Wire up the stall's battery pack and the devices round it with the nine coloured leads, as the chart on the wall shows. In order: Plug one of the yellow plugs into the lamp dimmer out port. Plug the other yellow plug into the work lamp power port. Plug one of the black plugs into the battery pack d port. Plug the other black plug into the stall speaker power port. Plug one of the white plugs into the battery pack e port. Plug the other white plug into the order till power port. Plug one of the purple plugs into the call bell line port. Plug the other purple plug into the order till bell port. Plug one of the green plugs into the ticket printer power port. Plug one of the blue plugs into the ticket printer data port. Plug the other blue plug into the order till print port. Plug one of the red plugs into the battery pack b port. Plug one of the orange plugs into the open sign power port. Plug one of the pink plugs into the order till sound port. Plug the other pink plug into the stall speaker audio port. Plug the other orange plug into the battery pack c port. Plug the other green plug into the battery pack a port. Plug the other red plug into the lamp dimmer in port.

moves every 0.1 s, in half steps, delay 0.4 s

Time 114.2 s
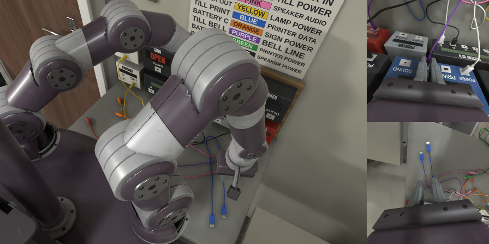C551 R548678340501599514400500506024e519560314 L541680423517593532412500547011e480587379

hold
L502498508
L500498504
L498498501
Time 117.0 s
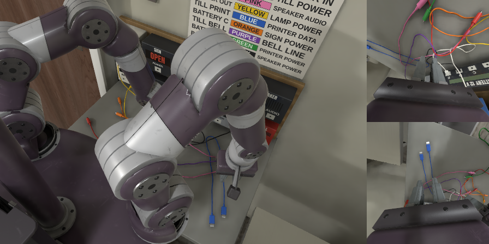C551 R548678340500599514400500506024e519560315 L504700387530595508475500597017e463581371

L484546486499510503500
L493528495
L497512499500500500500
L498502501
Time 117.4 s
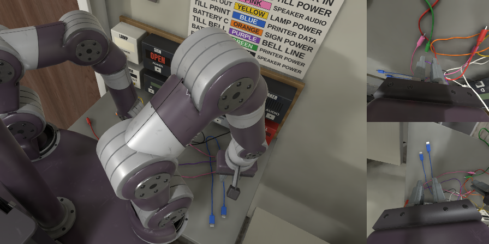C551 R548678340501599514400500506024e519560315 L493714379530595499503500600017e458593370

hold
hold
hold
hold
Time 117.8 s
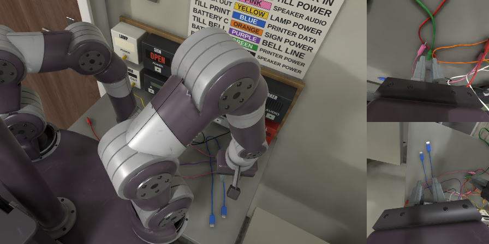C551 R548678340501599514400500506024e519560315 L493718378529596498505500600017e459596370

L498500501
hold
L503502501501500497500
L505504502500502496500
L507506501499502494500
L507506501499502494500
L507506501501502493500
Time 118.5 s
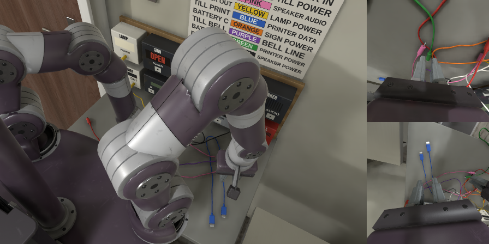C551 R548678340501599514400500506024e519560315 L493719378530595499505500600017e459597370

L505508502501502493500
L505506502499502494500
L503508501
L500510500
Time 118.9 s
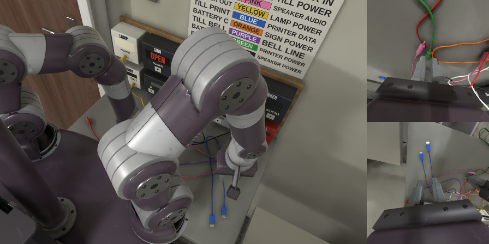C551 R548678340501599514400500506024e519560315 L495720379534594498506500600017e458599371

L499510498e509508504
L499508498e512508505
L500508500e509508504
L498508501e506508504
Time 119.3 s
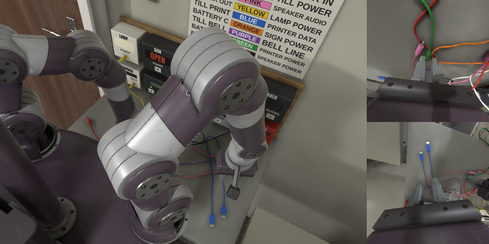C551 R548678340501599514400500506024e519560315 L496723379536593497507500600017e458602372

L498504501e506506504
L496504500e504504504
L491504500e503504505
L487504500e498502505
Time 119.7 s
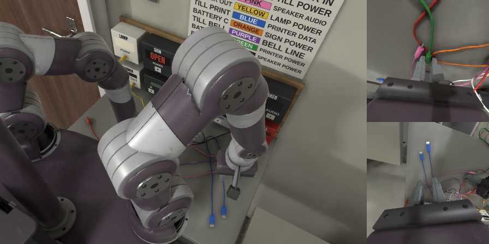C551 R548678340501599514400500506024e519560315 L496725379536593497507500600017e460603373

L487504500500500500500e497502504
L488504499e499502503
L490504498500500500483
hold
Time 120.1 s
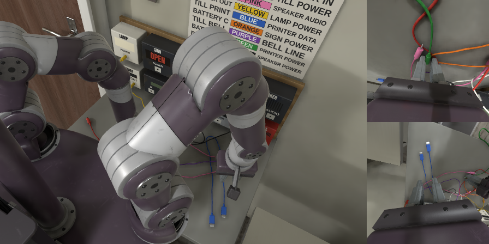C551 R548678340501599514400500506024e519560315 L495725379537593497507500600017e460603373

hold
hold
hold
hold
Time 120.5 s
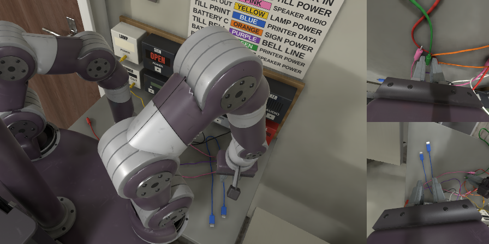C551 R548678340501599514400500506024e519560315 L494725379538592498508499600017e460603373

hold
hold
hold
hold
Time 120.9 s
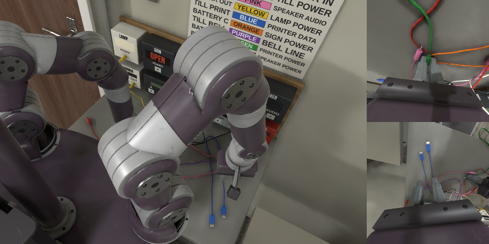C551 R548678340501599514400500506024e519560315 L494725379538593498507499600011e460603373

hold
hold
hold
L494478496
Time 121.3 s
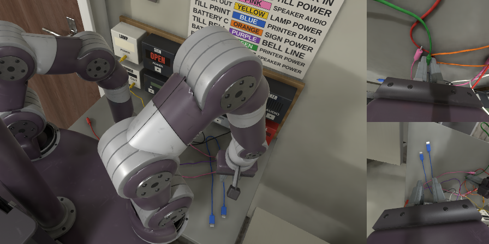C551 R548678340501599514400500506024e519560315 L494725379538593498507499600011e460603373

L497448499499498503500
L521430510499486503500
L544428520498472501500
L568444533498458501500
